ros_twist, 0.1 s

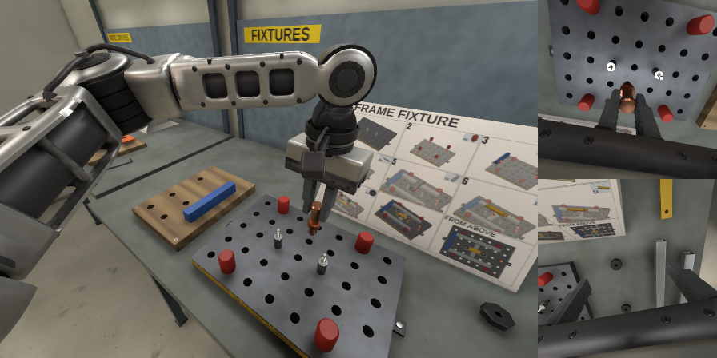R 432 -339 216, 0 0 -100, -20 -98 0, 110. L 397 36 156, 0 1 -100, 35 94 1, 21. Base. Head 19 34. Camera 124 29 397, 78 27 -56, 32 -95 0

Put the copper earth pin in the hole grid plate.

right_twist: {linear: {x: 0.000, y: 0.000, z: 0.000}, angular: {x: 0.00, y: 0.00, z: 0.00}}
right_gripper: {position: 0.110}
left_twist: {linear: {x: -0.094, y: -0.214, z: 0.012}, angular: {x: -0.02, y: -0.02, z: 0.13}}
left_gripper: {position: 0.010}
cmd_vel: {linear: {x: 0.000, y: 0.000}, angular: {z: 0.00}}
head: {pan: 0.00, tilt: 0.00}
